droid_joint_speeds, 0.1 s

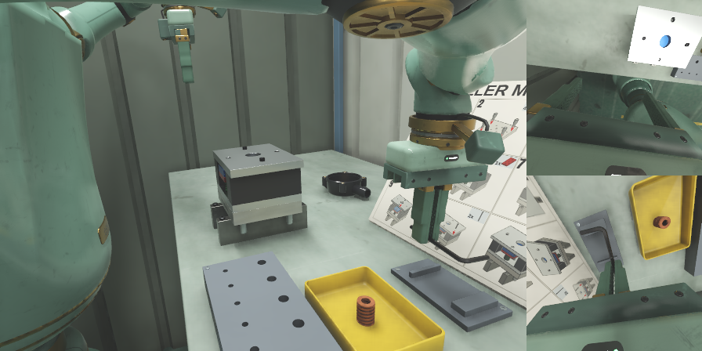R joints 93 28 -98 73 -117 94 -68, 570 -171 85, -4 4 -100, -100 9 4, 5. L joints 151 62 -116 135 156 -109 96, 323 250 314, 0 0 -100, -9 -100 0, 109. Torso joints 304. Base. Camera 265 -479 287, 26 92 -27, 95 -29 -7

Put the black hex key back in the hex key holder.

[-0.08, -0.04, -0.06, -0.05, -0.07, -0.11, -0.10, 1.00, 0.01, -0.01, 0.00, 0.01, 0.01, 0.01, 0.01, 0.01, 0.000, 0.000, 0.000, 0.00]
